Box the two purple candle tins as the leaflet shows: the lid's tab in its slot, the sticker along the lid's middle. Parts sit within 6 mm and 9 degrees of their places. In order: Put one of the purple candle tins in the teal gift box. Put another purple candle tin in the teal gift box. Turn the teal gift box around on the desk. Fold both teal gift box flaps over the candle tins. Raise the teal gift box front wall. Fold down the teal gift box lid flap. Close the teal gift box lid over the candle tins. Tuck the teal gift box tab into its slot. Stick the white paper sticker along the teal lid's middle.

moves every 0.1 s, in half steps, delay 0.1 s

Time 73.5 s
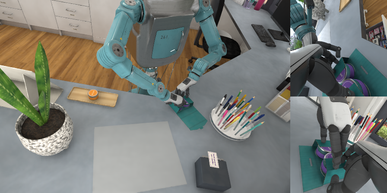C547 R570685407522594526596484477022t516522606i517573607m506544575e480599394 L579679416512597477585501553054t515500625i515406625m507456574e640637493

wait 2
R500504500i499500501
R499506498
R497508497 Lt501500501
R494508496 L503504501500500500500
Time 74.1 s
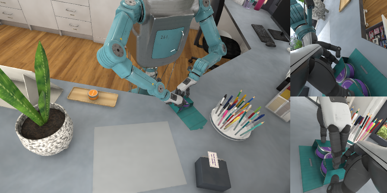C547 R570685407522594526596483478021t516522606i517572607m506544575e480600394 L580679416512597477585501553054t515500624i515406625m507456574e640637493

R491508495 Lt501501501
R489508494i499500502
R488508492
R489508494
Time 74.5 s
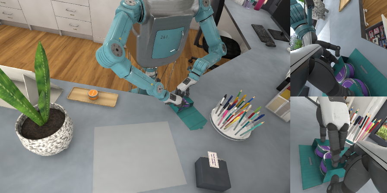C547 R569685406523594526596483478021t516522606i517572607m506544575e479600394 L580679416513597477585501553054t515501625i515406625m507456574e640637493

Ri499501502
R495510498 Li500501500
Lt501496501i500505501m500500499
Lt501492501i501509501m500500497
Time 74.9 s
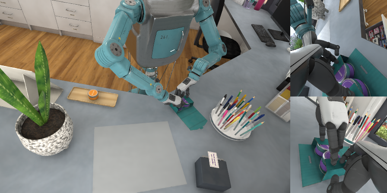C547 R568685406523594526596483478021t516522606i517572607m506544575e478599394 L580679416513597477585501553054t515501625i515406625m507456574e640637493

hold
Lt501493500i501507500m500500497
Ri499501503 Lt500496500i500502500m500500497
L503508501t501498500i500498500m500500497
